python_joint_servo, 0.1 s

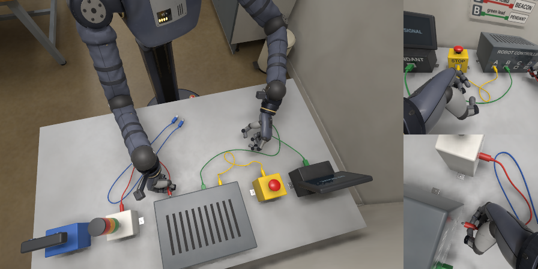R joints 19 12 4 95 11 -99 124, 576 -300 36, 57 47 -67, -30 -64 -70, 2, tips 18 34 106, 18 58 108, 6 45 63, -10 42 56, -22 41 51. L joints 43 35 -59 89 67 -35 41, 582 39 75, -12 -69 -72, -98 17 0, 14, tips 17 -27 106, 17 -68 108, 6 -44 74, -10 -40 66, -21 -40 59. Torso joints 782. Base. Camera 710 -274 826, -31 23 -92, 55 84 2
right.servo_j([0.335, 0.213, 0.067, 1.660, 0.199, -1.724, 2.172])
right.gripper.move(0.002)
right.move_thumb(0.018, 0.034, 0.106)
right.move_index(0.018, 0.058, 0.108)
right.move_middle(0.006, 0.045, 0.063)
right.move_ring(-0.010, 0.042, 0.056)
right.move_little(-0.022, 0.041, 0.051)
left.servo_j([0.748, 0.616, -1.025, 1.547, 1.170, -0.605, 0.720])
left.gripper.move(0.014)
left.move_thumb(0.017, -0.027, 0.106)
left.move_index(0.017, -0.068, 0.108)
left.move_middle(0.006, -0.044, 0.074)
left.move_ring(-0.010, -0.040, 0.066)
left.move_little(-0.021, -0.040, 0.059)
torso.move(0.782)
base.move(0.000, 0.000, 0.000)

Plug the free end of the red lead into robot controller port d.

right.servo_j([0.351, 0.219, 0.066, 1.636, 0.200, -1.707, 2.159])
right.gripper.move(0.000)
right.move_thumb(0.019, 0.038, 0.104)
right.move_index(0.019, 0.052, 0.105)
right.move_middle(0.007, 0.045, 0.063)
right.move_ring(-0.010, 0.042, 0.057)
right.move_little(-0.021, 0.041, 0.051)
left.move_middle(0.006, -0.043, 0.074)
left.move_ring(-0.010, -0.040, 0.067)
